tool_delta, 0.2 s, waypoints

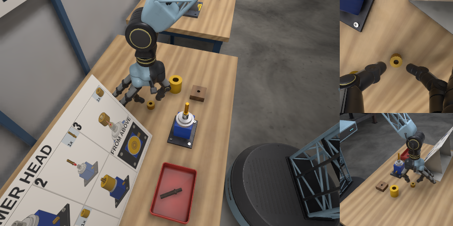R -64 559 460, 0 100 0, -98 0 -22, 41, tips 0 -33 175, 30 121 160, 0 31 178, -30 125 157. Camera 618, 2 82 57, 100 -2 0

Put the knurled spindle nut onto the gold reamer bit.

R500500516500500500501t500500500i500505496m500499500r500500500
